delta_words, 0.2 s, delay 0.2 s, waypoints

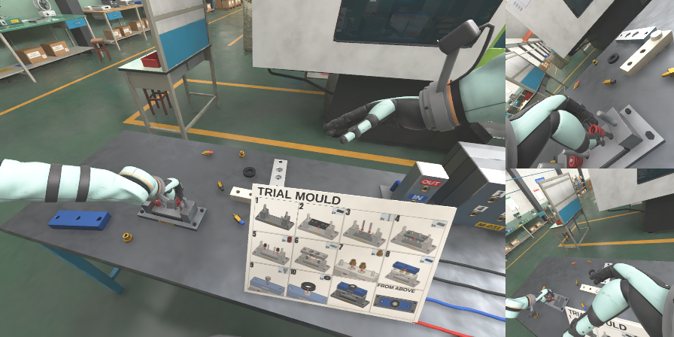R 141 196 291, -87 48 -9, 13 40 91, 81, tips 13 -10 103, 18 89 104, 3 89 105. L -244 519 396, 0 100 0, -15 0 -99, 12, tips 12 -26 104, 18 -51 106, 4 -50 105. Base. Camera 613, -1 69 72, 100 1 0

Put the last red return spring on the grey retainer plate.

R right 0 tipaway 0 L right 2 down 1 away 1 tipright 1 close 12t500495499i500503499m500502499 B500500501
